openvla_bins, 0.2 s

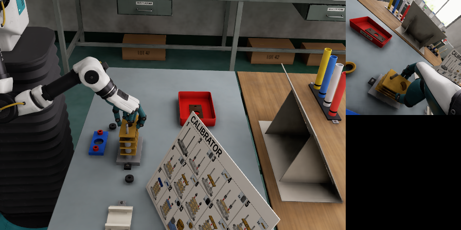R -149 27 1253, -3 82 57, 100 3 0, 46, tips 15 16 124, 23 77 125, 6 78 126, -10 43 56, -22 42 51. Base. Camera 1683, 3 -81 -58

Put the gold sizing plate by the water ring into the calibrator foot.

128 128 128 128 128 128 133 127 116 130 129 136 129 128 136 129 128 127 128 128 128 128 128 128 128
